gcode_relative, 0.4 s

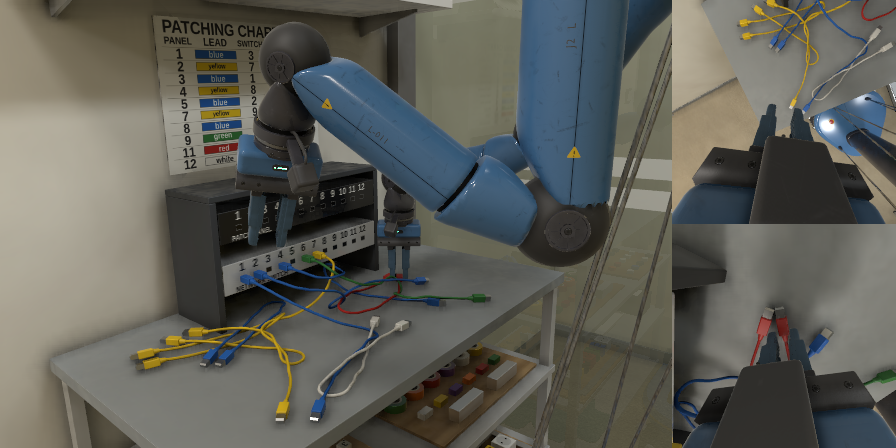R 576 -189 25, 4 -4 -100, -80 -60 -1, 18. L 385 339 265, 39 -8 -92, -57 -81 -17, 24. Base. Camera -139 761 437, 67 -70 -24, -73 -69 -4

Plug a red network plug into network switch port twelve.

T1 G91 G1 X-7.6 Y8.0 Z-5.8
